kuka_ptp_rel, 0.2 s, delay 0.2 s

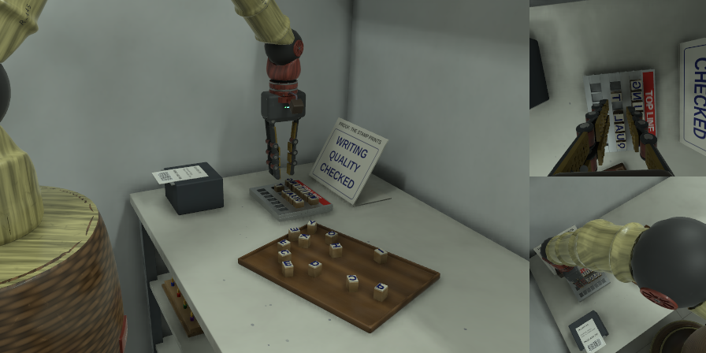R joints -45 38 28 68 0 46 -59, 518 490 83, 0 0 -100, 97 25 0, 27. Torso joints 259. Base. Camera 330 -682 531, 11 92 -37, 99 -12 0

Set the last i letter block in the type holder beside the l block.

PTP_REL {A1 3.70, A2 -2.06, A3 0.67, A4 2.14, A5 -0.34, A6 -0.51, A7 7.78}
GRIP(28.2)
